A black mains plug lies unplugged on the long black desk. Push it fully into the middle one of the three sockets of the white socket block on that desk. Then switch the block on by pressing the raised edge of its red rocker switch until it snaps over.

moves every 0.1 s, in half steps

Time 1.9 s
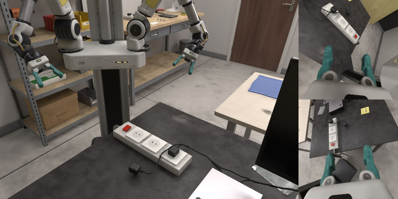C530 R408593444565565460440511421072e394499511 L540603498451562439413461531072e522505534

R498498501 L498498501
L489506485500494498500
L475518459503484495500
L460530433506474493500
L451536419506468491500
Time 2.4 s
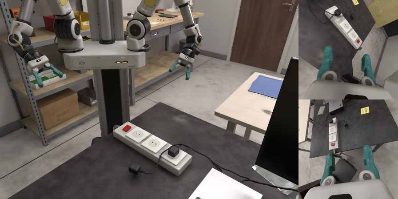C530 R408593444564565460440511421072e394499511 L535608487461565435409464518072e520504532

L448540414507464489500
R500500502 L448540416507464489500
L447540418507464489500
L448540416509464490500
L445540417509464490500
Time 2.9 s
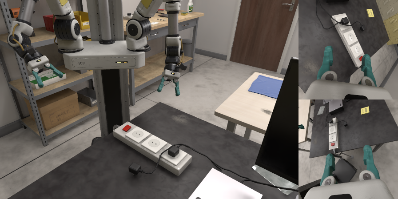C530 R408593444564565460440511421072e394499511 L522619464489572432405472485072e518506521

L445540417509464490500e460524408
L445540417509464490500e424526394
L447540420509464490500e395530397
L447540418507462487500e370538406
L447538418507462487500e351546424
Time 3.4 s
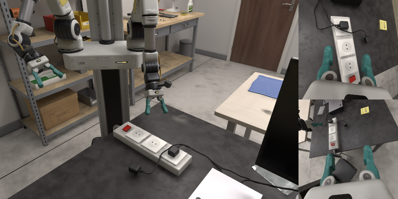C530 R408593444564565460440511421072e394499512 L508631441517577439414482453072e499514495

L445538417507464487500e334558445
L445538417507464489500e314580469
L447538418507464489500e291614496
L447534418505466489500e286662530
L442528413502468490500e329698548
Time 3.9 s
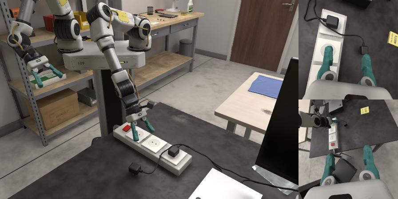C530 R407593444564565460440511421072e394499512 L496642418541579454432493427072e451540488

Re502500499 L435526409502468490500e406706540
L441532418505468489500e483678512
L450534433505472489500
L467526455504480493500
L488512483
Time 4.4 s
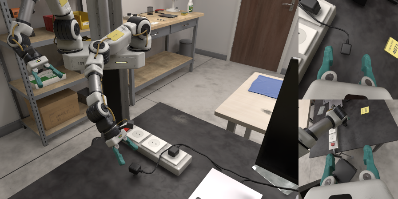C530 R407593444564565460440511421072e394499512 L484650401557577470452501412072e446579489

hold
hold
L500498502
L504508501500500500494
L513526499
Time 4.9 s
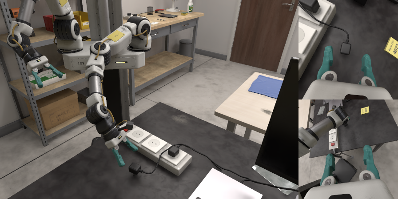C530 R407593444565565460440511421072e394499511 L484651400557577470451501413072e448580489

L519540496500502500488
L522544495
L519542496498500500494
L517538498
L513526499
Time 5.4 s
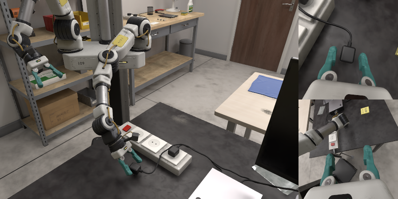C530 R407593444565565460440511421072e394499512 L489663399557576469451501413054e456587486

L506510499500502502500
hold
hold
L501498504500500500460
L501498502500500500460
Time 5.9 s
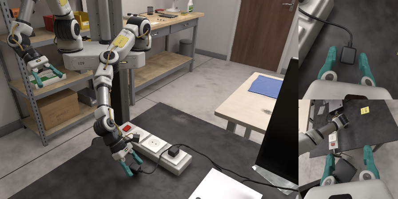C530 R407593444565565460440511421072e394499512 L489664399556576469451501413054e458588485

L501498502500500500460
hold
L501498502500500500460
L501498502498500500490
L501498502498500500490
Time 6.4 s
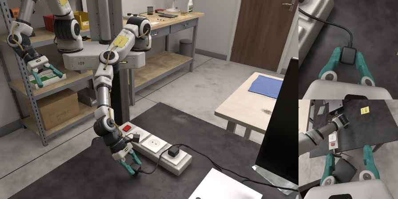C530 R407593444565565460440511421072e394499512 L489664399557576468451501413032e457588486

L501498502500500500490
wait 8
L501496502
hold
L501496502
hold
hold
hold
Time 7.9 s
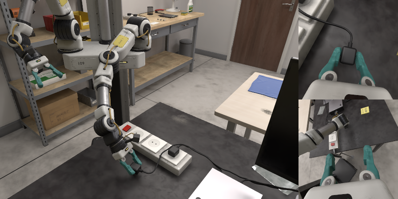C530 R407593444565565460440511421072e394499512 L489663399557576469451501413032e457588486

L503466505500506502500
L506436510500516502500
L508422516500524500500e435428524
L511426521500530500500
L515452522500534500500
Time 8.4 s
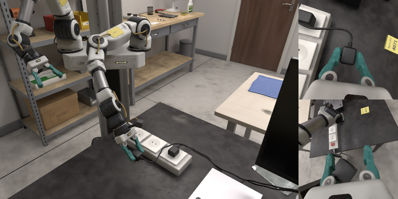C530 R407593444565565460440511421072e394499512 L491648402548577457434499425032e445573489

L516480520500534498500
L518494521500534498500
L515498522502536500500
L513498524502536500500
L510496521500538500500e599418464
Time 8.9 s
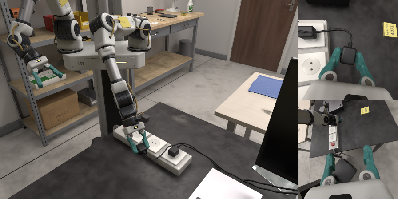C530 R407593444565565460440511421072e394499511 L495647407533577445414501450032e455549483

L510496519500538502500e599438472
L508496518499538504500e593456479
L510496519500536502500e583468487
L511498521500536502500e576476491
L511500521501538502500e569484494
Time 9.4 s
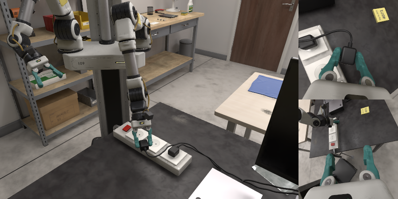C530 R407593444565565460440511421072e394499512 L497646412512576436402500482032e476537479

L511500521501538502500e563488496
L513500522502536500500e556492499
L513500524500536500500e548496499
L515500524500536502500e541500499
L515500524501536502500e535502500
